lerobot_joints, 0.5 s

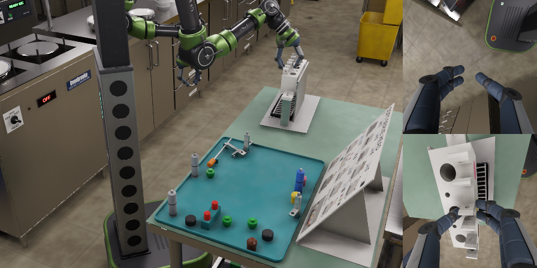R joints -22 7 104 -43 -83 -125, 547 -141 1093, 13 -13 -98, -76 62 -18, 18, tips 0 -18 145, 12 17 146, -12 17 146. L joints 2 -27 109 0 -110 0, 249 227 911, 19 1 -98, -98 -4 -19, 20, tips 0 19 145, 12 -18 147, -12 -18 147. Torso joints 841. Base. Camera -266 -1610 1772, 25 82 -51, 96 -29 0
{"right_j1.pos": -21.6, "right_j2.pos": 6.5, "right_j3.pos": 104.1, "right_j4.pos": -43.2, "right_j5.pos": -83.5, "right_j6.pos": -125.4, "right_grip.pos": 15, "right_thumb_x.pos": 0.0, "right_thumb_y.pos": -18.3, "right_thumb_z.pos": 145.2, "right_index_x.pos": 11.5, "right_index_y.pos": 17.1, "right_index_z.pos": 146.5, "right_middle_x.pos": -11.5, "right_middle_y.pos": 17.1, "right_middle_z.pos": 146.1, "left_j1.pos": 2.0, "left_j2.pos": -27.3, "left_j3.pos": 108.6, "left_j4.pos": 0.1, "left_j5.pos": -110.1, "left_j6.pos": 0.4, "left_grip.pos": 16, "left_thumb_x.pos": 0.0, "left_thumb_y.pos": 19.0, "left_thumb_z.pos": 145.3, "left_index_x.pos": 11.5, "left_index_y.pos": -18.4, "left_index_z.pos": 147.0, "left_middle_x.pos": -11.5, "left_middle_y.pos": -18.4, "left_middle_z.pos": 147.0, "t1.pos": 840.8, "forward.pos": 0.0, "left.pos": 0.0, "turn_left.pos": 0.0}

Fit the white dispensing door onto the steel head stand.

{"right_j1.pos": -21.7, "right_j2.pos": 6.5, "right_j3.pos": 104.4, "right_j4.pos": -43.2, "right_j5.pos": -83.8, "right_j6.pos": -125.6, "right_grip.pos": 3, "right_thumb_x.pos": 0.0, "right_thumb_y.pos": -1.8, "right_thumb_z.pos": 138.5, "right_index_x.pos": 11.5, "right_index_y.pos": 3.7, "right_index_z.pos": 141.9, "right_middle_x.pos": -11.5, "right_middle_y.pos": 3.3, "right_middle_z.pos": 140.6, "left_j1.pos": 2.0, "left_j2.pos": -27.3, "left_j3.pos": 108.7, "left_j4.pos": 0.1, "left_j5.pos": -110.1, "left_j6.pos": 0.4, "left_grip.pos": 17, "left_thumb_x.pos": 0.0, "left_thumb_y.pos": 19.2, "left_thumb_z.pos": 145.3, "left_index_x.pos": 11.5, "left_index_y.pos": -18.3, "left_index_z.pos": 147.0, "left_middle_x.pos": -11.5, "left_middle_y.pos": -18.3, "left_middle_z.pos": 147.0, "t1.pos": 840.7, "forward.pos": 0.0, "left.pos": -0.1, "turn_left.pos": 0.0}
